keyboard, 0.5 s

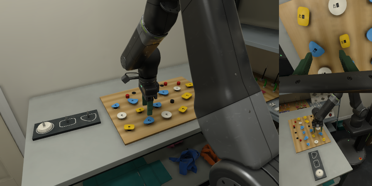R 24 447 615, -1 100 0, -24 0 97, 63. Base. Camera 519, -1 52 85, 100 2 0

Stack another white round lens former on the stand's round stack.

> d81 f12 w10 e1
